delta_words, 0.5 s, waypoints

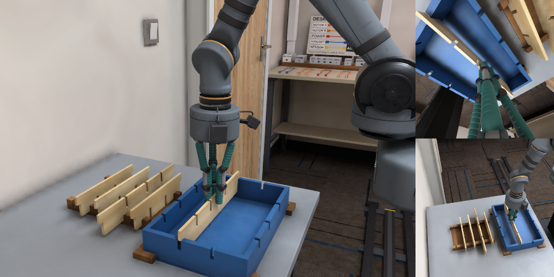R 14 375 712, -1 100 -2, -91 0 42, 11. Base. Camera 447, 0 32 95, 100 0 0

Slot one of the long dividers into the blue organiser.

R down 19 tipaway 0 close 5 B500500500
